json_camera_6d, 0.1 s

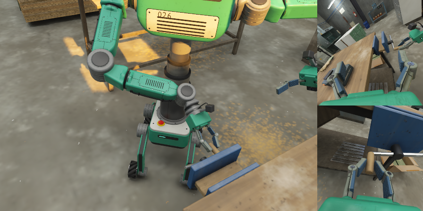R 191 147 891, 42 86 -29, -87 30 -39, 21. L 443 -30 796, -68 61 -41, -64 -23 73, 116. Camera 1463, 4 -74 -67
{"right": {"position": [0.191, 0.147, 0.891], "rotation": [0.245, -0.418, -0.874, -0.873, 0.296, -0.387], "gripper": 0.021}, "left": {"position": [0.443, -0.030, 0.796], "rotation": [-0.356, -0.760, -0.544, -0.641, -0.225, 0.733], "gripper": 0.116}}

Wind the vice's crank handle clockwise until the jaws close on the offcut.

{"right": {"position": [0.189, 0.119, 0.862], "rotation": [0.246, -0.423, -0.872, -0.871, 0.299, -0.391], "gripper": 0.018}, "left": {"position": [0.443, -0.031, 0.796], "rotation": [-0.357, -0.760, -0.543, -0.641, -0.223, 0.734], "gripper": 0.116}}
